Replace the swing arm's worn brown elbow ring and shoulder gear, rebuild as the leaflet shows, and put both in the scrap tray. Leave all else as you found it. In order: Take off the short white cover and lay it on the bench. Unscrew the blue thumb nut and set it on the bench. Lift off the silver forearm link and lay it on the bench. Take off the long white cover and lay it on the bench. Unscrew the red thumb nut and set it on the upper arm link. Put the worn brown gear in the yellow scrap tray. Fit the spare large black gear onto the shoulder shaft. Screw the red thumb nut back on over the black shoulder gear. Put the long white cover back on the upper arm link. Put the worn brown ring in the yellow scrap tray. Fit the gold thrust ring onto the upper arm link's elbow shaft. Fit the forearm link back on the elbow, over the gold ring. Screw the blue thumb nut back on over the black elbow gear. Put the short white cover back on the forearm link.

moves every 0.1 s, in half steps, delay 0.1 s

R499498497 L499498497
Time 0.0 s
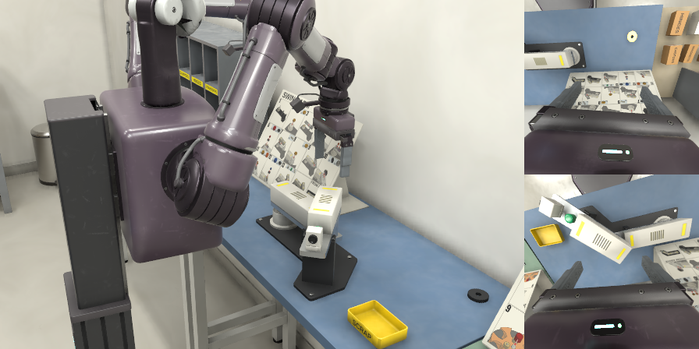C523 R537620553500600500462500593110e505525480 L494608645500600500462500593110e427534609

R499496497 L499496497
R499488497e502492505 L499488497e506490502
R500478496e502480505 L498478495e506478502
R500468496e502472505 L498468495e504470501
R498462495e502466505 L497460497e506464500
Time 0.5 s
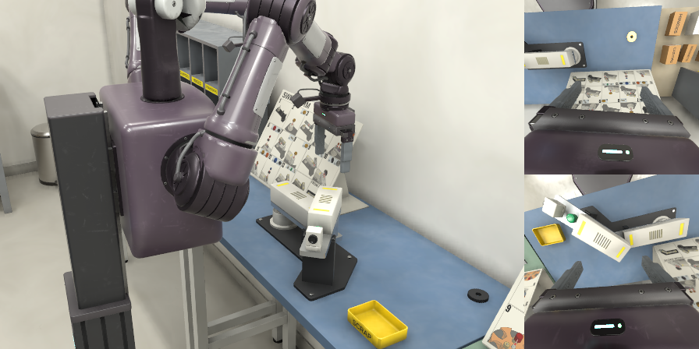C523 R537617553500600500462500593110e505522480 L494605645500600500462500593110e427531609

R497452497e500462504 L499450497e507458498
R499448497e499460504 L499446497e510456497
R499454497e500462504 L500454496e507458498
R499460497e502464505 L500460496e506462502
R499460497e502464505 L499460497e506462502
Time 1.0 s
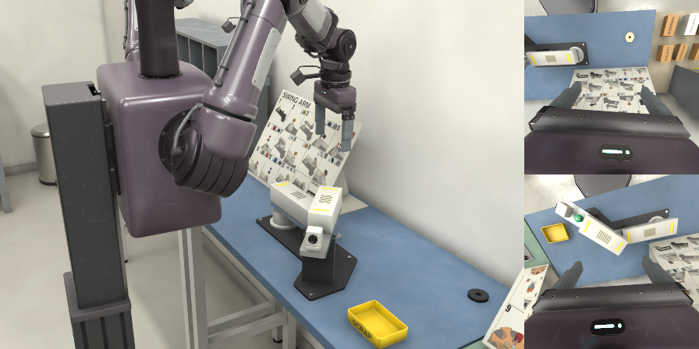C523 R537603553500600500462500593110e505509479 L495591645500600500462500593110e427517608

R499458497e502462505 L499458497e506460502
R499458497e502462505 L497458497e506460502
R499460497e502462505 L497460497e506460502
R500460496e502462505 L497458497e506460502
R498458495e502462505 L499456497e506460500
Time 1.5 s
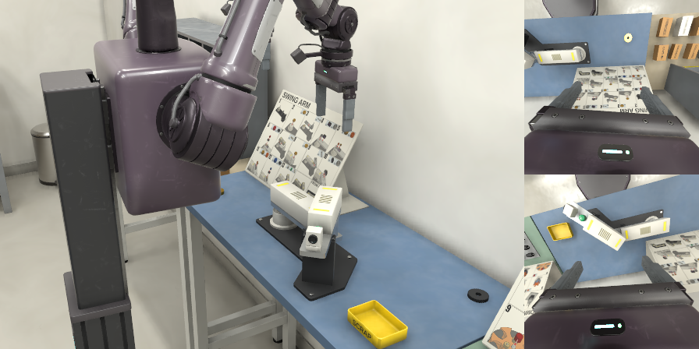C523 R537592553500600500462500593110e505497480 L494580645500600500462500593110e427506608

R497460497e502464505 L500458496e506460502
R499460497e502462507 L500458496e506460502
R499460497e502462507 L499458497e506460502
R499458497e502462505 L497460497e506460502
R499456497e502462505 L497458497e506460500
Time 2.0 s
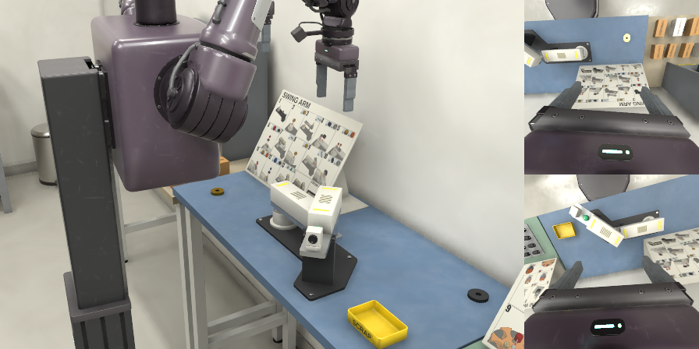C523 R537581554500600500462500593110e505486480 L494568645500600500462500593110e427495608

R500456496e500462504 L500456496e506460500
R498458495e502462505 L500456496e508460501
R498460495e504462506 L497458497e506460502
R499460497e504462506 L497458497e506460502
R499462497e504464508 L499462497e505462504
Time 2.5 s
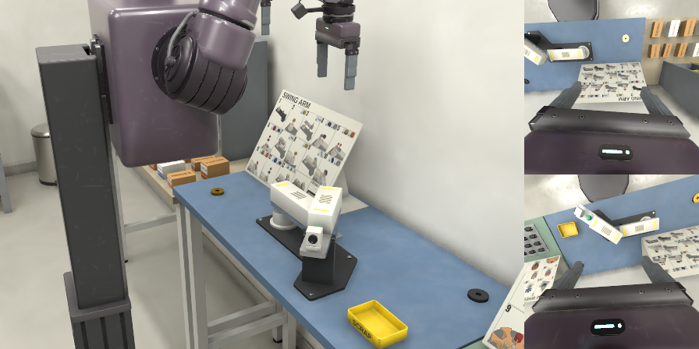C523 R537570553500600500462500593110e505477479 L494558645500600500462500593110e427485608

R499470497e505466508 L500470496e504466506
R499480497e505476508 L498480495e504474506
R498490495 L497488497
R498496495 L499494497
hold
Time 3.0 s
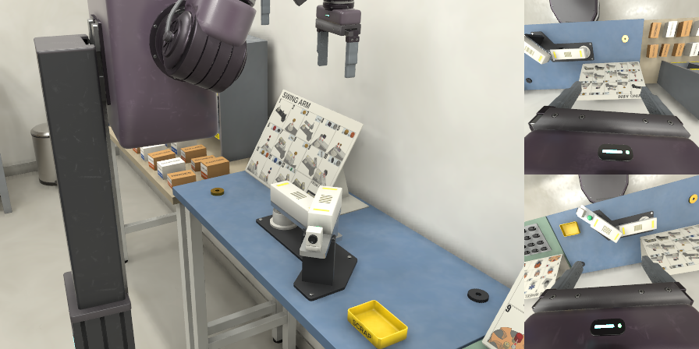C523 R537565553500600500462500593110e505469480 L494552645500600500462500593110e427478609

hold
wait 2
L494498498
L490498505501500498500
L483500513501502496500
L473504520501504496500
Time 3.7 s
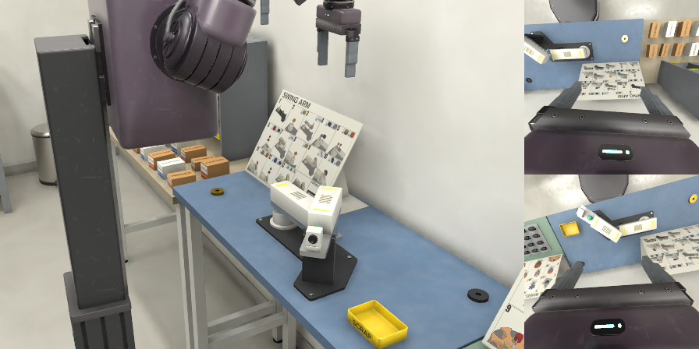C523 R537565553500600500462500593110e505469480 L494552646500600500462500593110e426478609

L465508525501504496500
L459510530502504494500
L454516532502506494500
L450522533500508494500
L447530534500510494500
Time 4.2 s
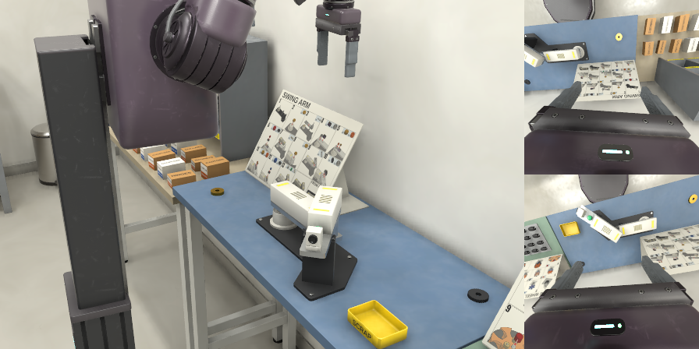C523 R537564554500600500462500593110e505469480 L484555654505600501466501594110e417482611

L444540530500512494500
L445548527500516494500e457544518
L450558520498520493500e456552520
L455568513498524493500e461556520
L462574505498530493500e465558519
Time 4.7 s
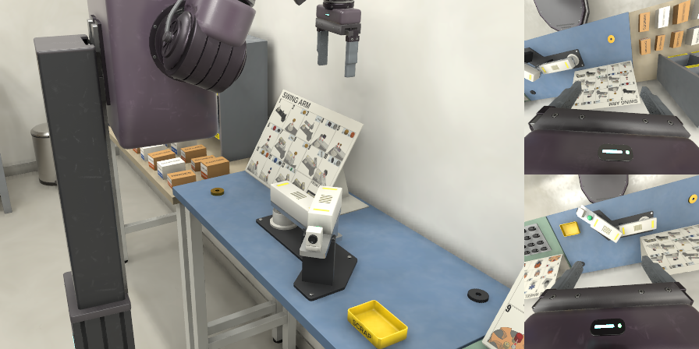C523 R537564553500600500462500593110e505469480 L470568663512599498480504598110e404493615

L472578496498534493500e472562519
L481580487498540493500e479566522
L493582478497546490500e487568523
L505582474497550490500e495568524
L514580469499554491500e506570525
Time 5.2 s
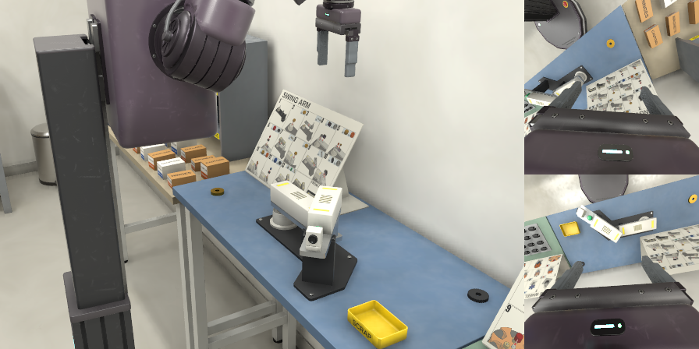C523 R537564553500600500462500593110e506469480 L463591662518598490517507598110e395510620

L525576462502558490500e511564523
L532570459504562489500e521560523
L539562457506564489500e530554524
L544556456506566489500e535552526
L545548459508568490500e540542525
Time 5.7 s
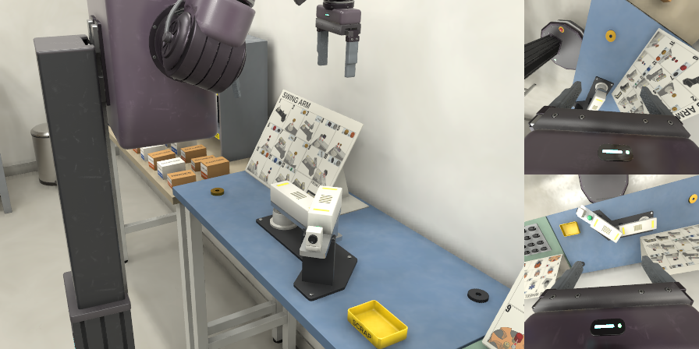C523 R537564553500600500462500593110e505469480 L471612653519596480568502573110e399527625

L545540464510568491500e547530522
L542534467511566493500e548524520
L540526472513564494500e547520517
L538518478513564494500e546514515
Re504502508 L534512483515560495500e546504513
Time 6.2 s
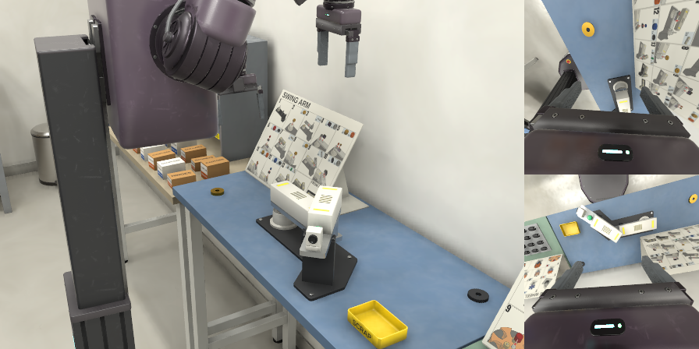C523 R537565553500600500462500593110e505469480 L484624644512597479598492516110e410535631

L529508490516556497500e544498514
L531502497518560498500e545492512
Re502506507 L523498500515552499500e541488509
L518496502515544501500e534488506
L515494506513538500500e531486503
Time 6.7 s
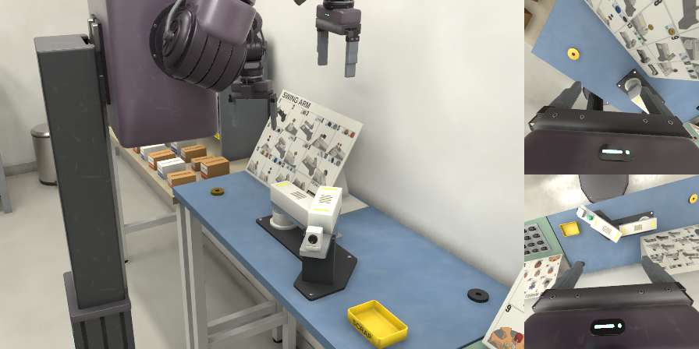C523 R537565553500600500462500593110e506469480 L492626642504599488592491461110e421534634

L511492506512532502500e526484503
L508492507510528502500e525488503
L506492507508522501500e523490500
L504494506508516503500
L501494503506510502500
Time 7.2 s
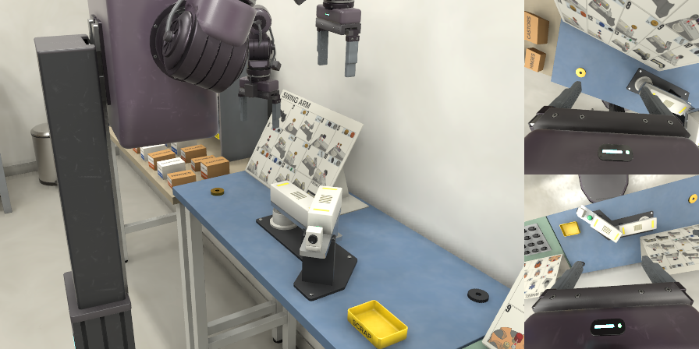C523 R537564553500600500462500593110e506469480 L496625645501600498576498435110e427531635

L500496500502506501500
hold
hold
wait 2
L498498495
L496496492
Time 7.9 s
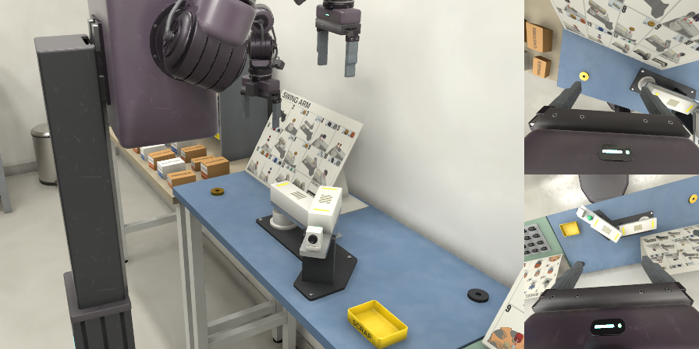C523 R537564553500600500462500593110e506469480 L496624645500600500572500430110e428530635

hold
hold
hold
B503501506
B512504520
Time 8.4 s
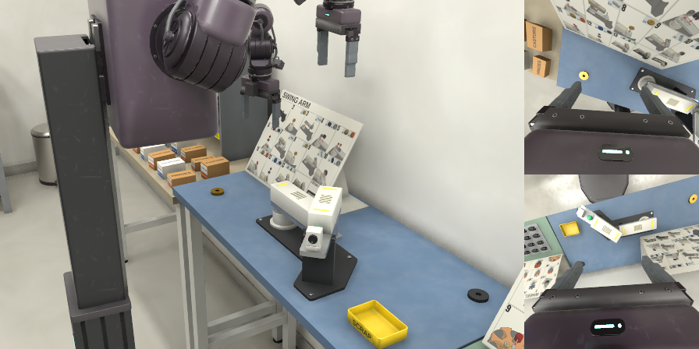C523 R537564554500600500462500592110e506469480 L496624645500600500572500431110e427530635

B523507538
B531510551
B534511557
B531511553
B524508541
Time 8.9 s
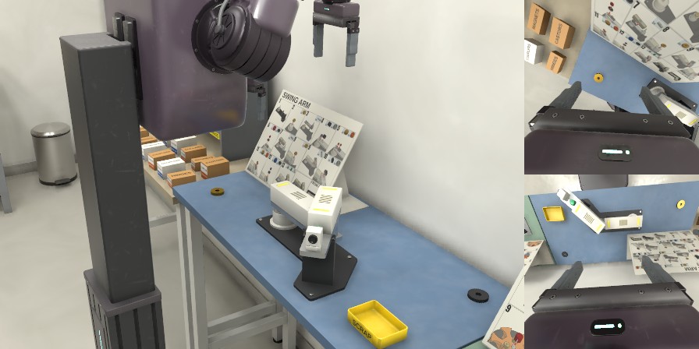C523 R539565584499600499445500584110e521469505 L481625666499600499584500445110e415530642

B514505524
hold
hold
hold
hold
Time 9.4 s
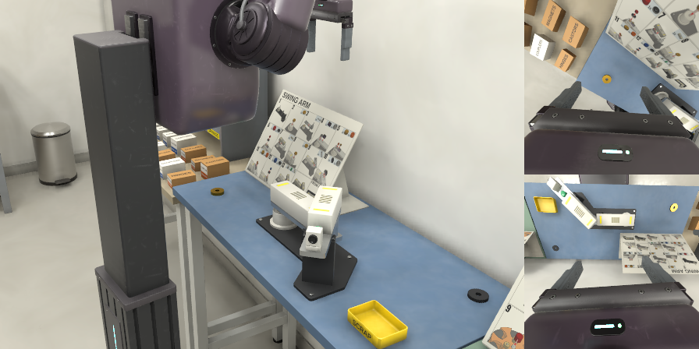C523 R536564588500600500442500581110e523468509 L475623668500600500586500449110e410530643

hold
hold
hold
hold
hold
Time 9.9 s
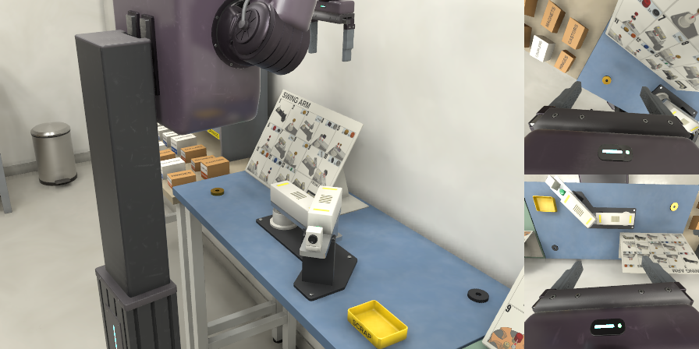C523 R537565590500600499442500581110e523469510 L476625669500600499586500449110e412530643

hold
R500512489500506500468
R500526483500514500500
R498542470500522500500
R496556454500530500500
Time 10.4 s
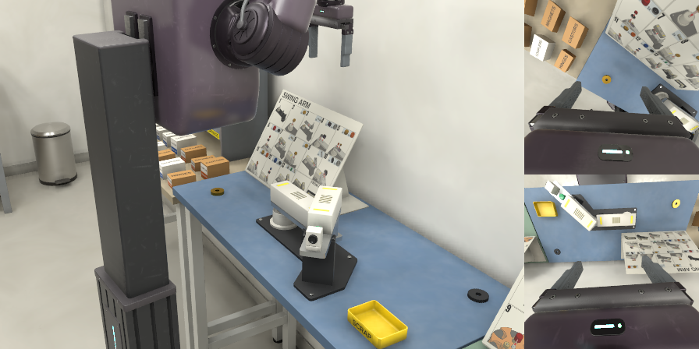C523 R537570586500600500450500587096e526469509 L476624669500600500586500449110e412530643

R495564445500534500500
R493566444502536501500
R495568445502538501500e557528496
R496568447500538500500e558532498
R496568447500536500500e544530501
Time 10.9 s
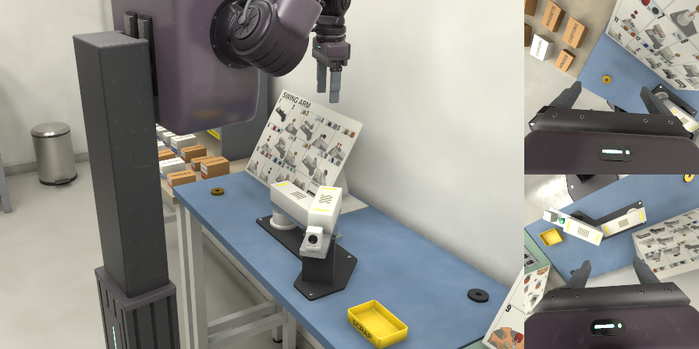C523 R536587573499600500480500598078e537473506 L476624668500600500586500449110e412530643

R496568447500536500500e537528503
R494566447500536500500e548540503
R493566444501536498500e556550499
R495568445501536498500e558558498
R497566445500536500500e556562499
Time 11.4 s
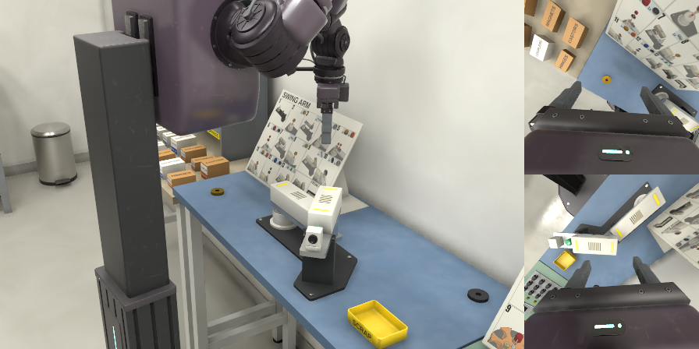C523 R534608557500600500519500598078e554486505 L476624669500600500586500449110e412530643

R496564447500536500500e549560499
R496560454500532500500e547564494
R496542464500522500500e537556492
R496524477500514500500e524538492
R497514486500508500500e515526495
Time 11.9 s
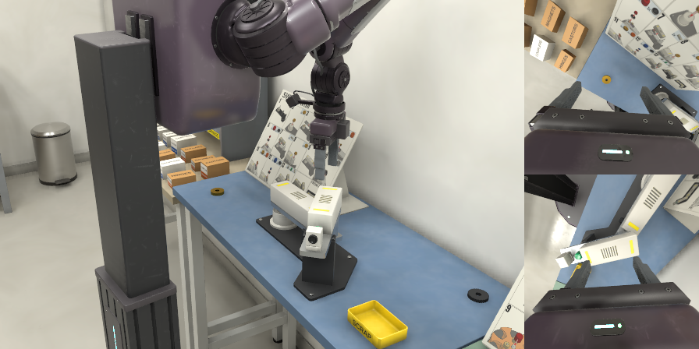C523 R534622547500600500544500590078e565501502 L476624669500600500586500449110e412530643

R499508491501512498500e513522494
R500504494500548500500e514522492
R500502496500586500500
R499500497500602500500
R499498497500606500500
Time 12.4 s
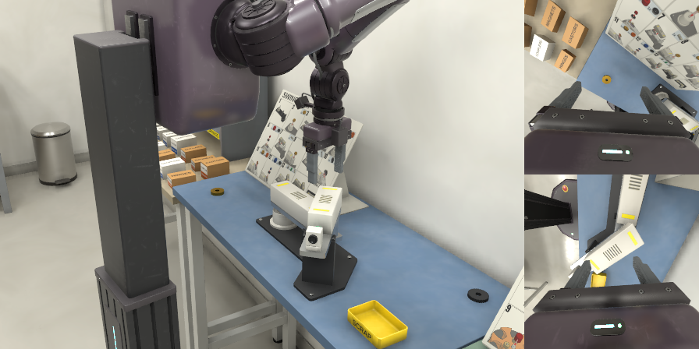C523 R533624546500600500580500561078e568506500 L476624669500600500586500449110e412530643

R501498498500606500500e510520491
R500500496500606500500
R499498497501606498500
R499498497501604498500
R500500496500604500500e507516494
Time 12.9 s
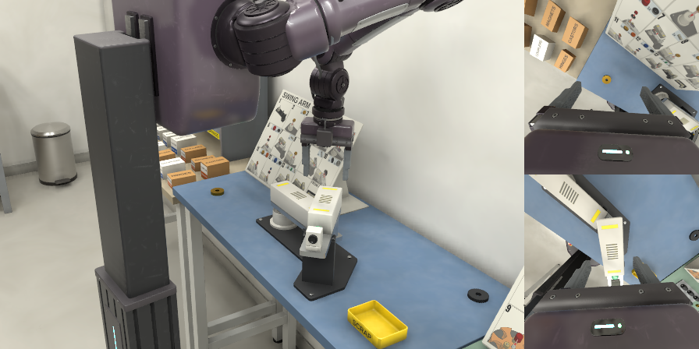C523 R533623546500600500589500454078e572514497 L476624669500600500586500449110e412530643

R501500496500606500500
R499500497500606500500
R499500497502606501500
R500500496500606500500e507518492
R500498496500606500500
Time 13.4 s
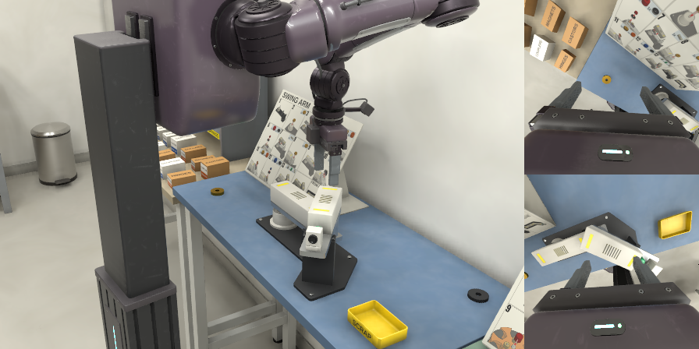C523 R534624546500600500517500401078e573519494 L476624669500600500586500449110e412530643

R498498499500606500500
R499500497500604500500e503508499
R499500497500604500500
R499498497500606500500e499510502
R500500496500606500500
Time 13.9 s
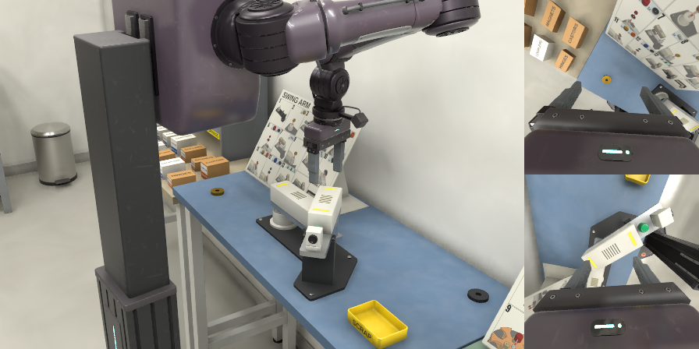C523 R534624546500600500418500442078e574523493 L476624669500600500586500449110e412530643

R500500496500606500500
R500498496500606500500e503516497
R499498497500598500500
R499500497500560500500
hold
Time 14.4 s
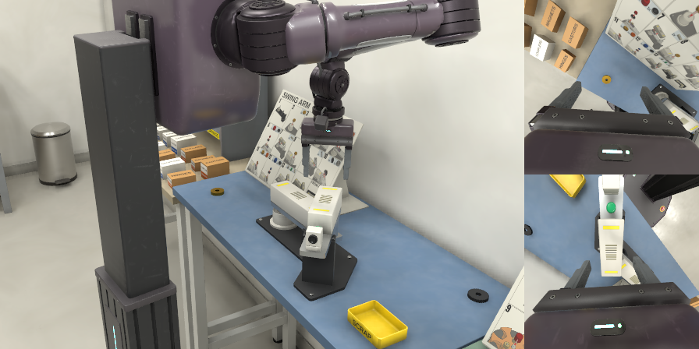C523 R533624546500600500403500525078e575527492 L476624669500600500586500449110e412530643

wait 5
R500498496
hold
R500498496
hold
hold
R500520496
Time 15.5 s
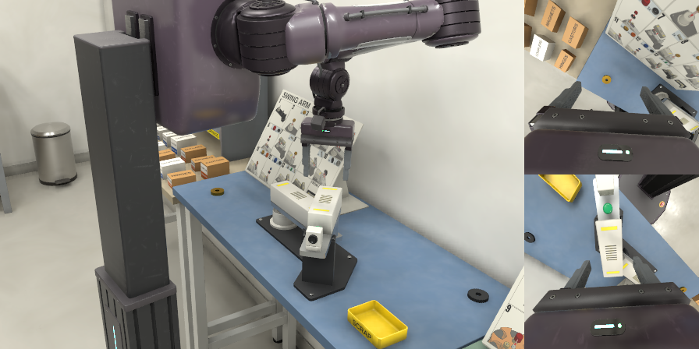C523 R534623546500600500403500526078e575527491 L476624669500600500586500449110e412530643

R501540496500502500500
R501556498
R501564498e499534515
R501560498e500528513
R499552497
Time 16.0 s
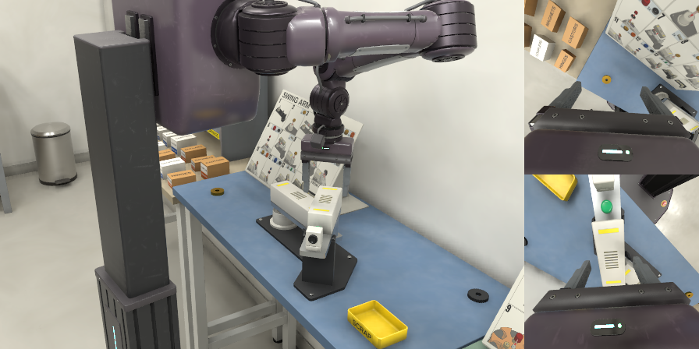C523 R534637546500600499404500527078e575536495 L476624669500600500586500449110e412530643

R500538496
R500524496
R499512497
hold
hold
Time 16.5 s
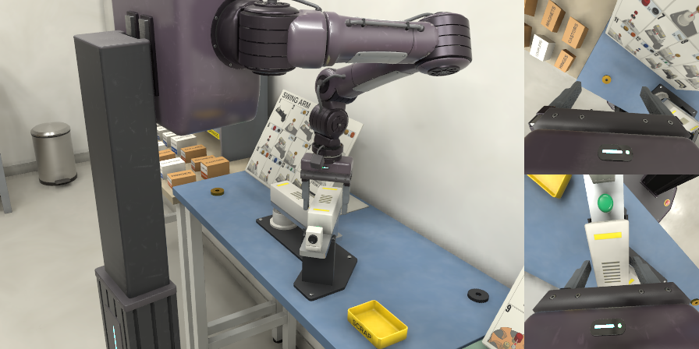C523 R534645546500600500404500527078e574540495 L476624669500600500586500449110e411530643

R499498497502500501460
R499498497502500501460
R500500496500500500460
hold
hold
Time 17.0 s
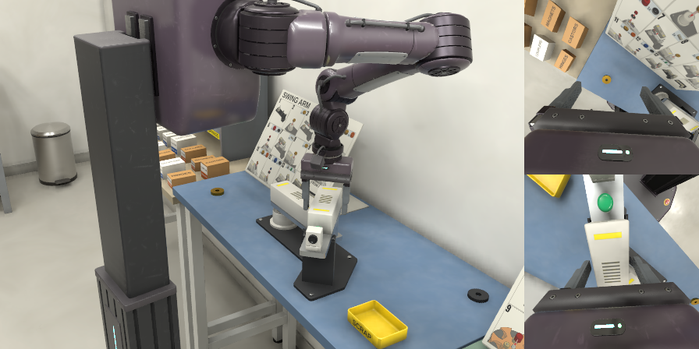C523 R534645546500600500404500527078e575540495 L476624669500600500586500449110e412530643

R501498498501500498460
R501498498501500498490
R501498498500500500490
R501498498500500500490
hold
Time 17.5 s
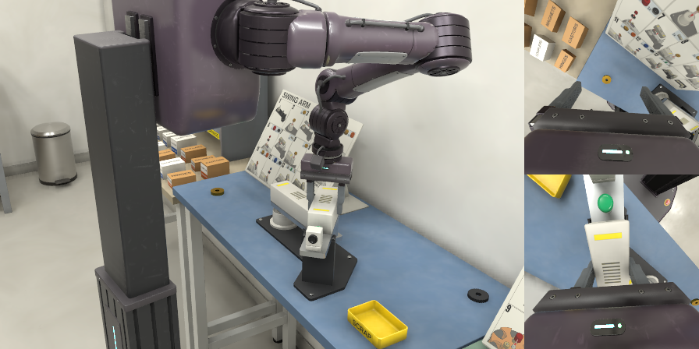C523 R534645546500600500404500527055e575540495 L476624669500600500586500449110e412530643

hold
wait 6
R501486498
R501472498
R499456497
R497442497
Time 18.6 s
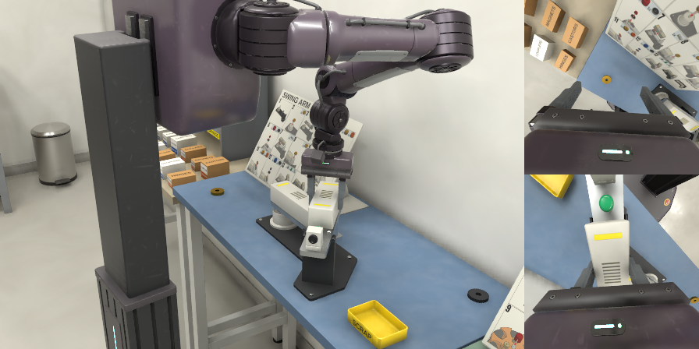C523 R534639546500600500404500527055e575537494 L476624669500600500586500449110e412530643

R500432496e502456490 Le506498502
R507430494e501456485
R533442487e504462461
R560466477e504474444
R574508474e504500442
